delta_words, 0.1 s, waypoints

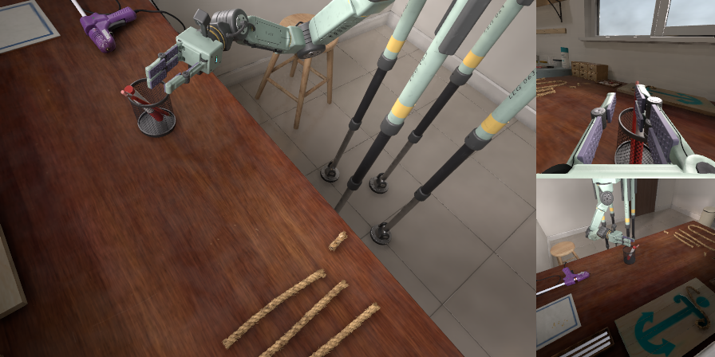R -161 431 490, -47 -5 -88, -88 -10 47, 30. Camera 1312, 8 84 54, 100 -10 0

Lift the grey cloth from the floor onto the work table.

R right 4 away 6 tipaway 0
